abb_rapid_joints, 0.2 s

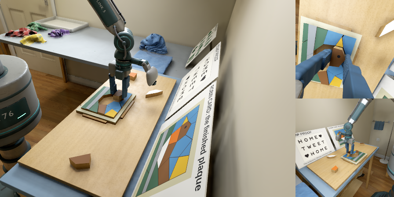R joints -40 41 105 0 33 116, 446 348 70, 0 0 -100, 97 24 0, 36. Torso joints 255. Camera 887 -199 554, -41 71 -58, 83 55 9
MoveAbsJ [-40.0,41.3,105.1,-0.2,33.1,116.2], vmax, fine, tool0;
g_MoveTo 36.1;
Set_torso [255.0];

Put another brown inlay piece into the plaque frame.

MoveAbsJ [-40.0,41.7,105.1,-0.2,32.7,116.2], vmax, fine, tool0;
g_MoveTo 32.3;
